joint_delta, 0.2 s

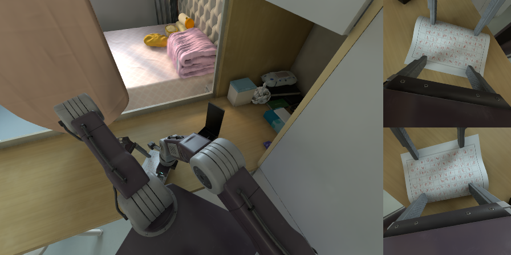R joints -66 58 79 14 32 136, 236 289 32, -4 23 -97, 99 16 -1, 110. L joints 70 58 98 20 58 13, 218 403 18, 10 -59 -80, -99 -16 0, 103. Torso joints 618. Camera 8 35 763, 56 27 -78, 43 -90 0

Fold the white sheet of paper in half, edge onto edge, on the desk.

R490535450442544559500 L501502502501494495501
